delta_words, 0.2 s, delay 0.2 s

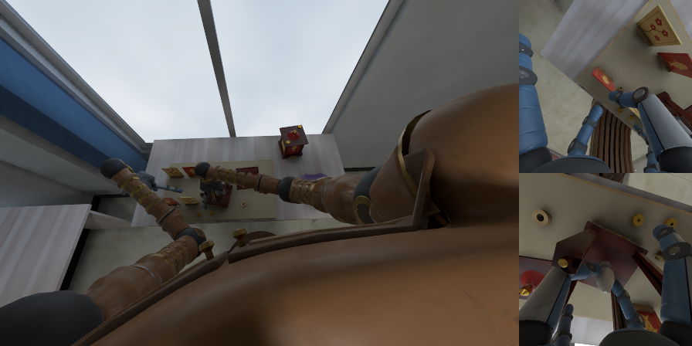R -262 1008 365, 0 100 0, -88 0 48, 30, tips 0 -25 178, 116 0 176, 1 24 178, -118 0 176. L -559 876 306, 0 100 0, -4 0 100, 24, tips 0 22 179, 145 0 158, 0 -21 179, -145 0 158. Camera 1846, 0 90 44, 100 0 0

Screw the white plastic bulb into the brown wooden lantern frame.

R near 1 ccw 7 open 6t500496500i503500499m500504500r497500498 L right 0 close 1t500500500i500500500m500500500r500500500
